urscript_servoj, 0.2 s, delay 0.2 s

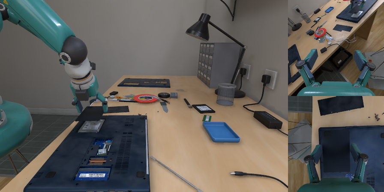R joints 40 7 122 21 39 72, 378 -367 75, 32 35 -88, 76 -64 2, 78. L joints 7 22 108 54 58 38, 496 90 197, 18 -87 -46, -95 -2 -32, 96. Torso joints 416. Camera 140 -926 300, 62 73 -29, 76 -65 0
servoj([0.6982, 0.1196, 2.1366, 0.3666, 0.6860, 1.2493]) # right
rq_move(49) # right
servoj([0.1229, 0.3770, 1.8854, 0.9351, 1.0058, 0.6596]) # left
rq_move(0) # left
set_torso([0.416])

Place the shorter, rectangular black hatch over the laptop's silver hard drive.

servoj([0.7351, 0.1845, 2.1732, 0.4536, 0.6030, 1.1192]) # right
rq_move(56) # right
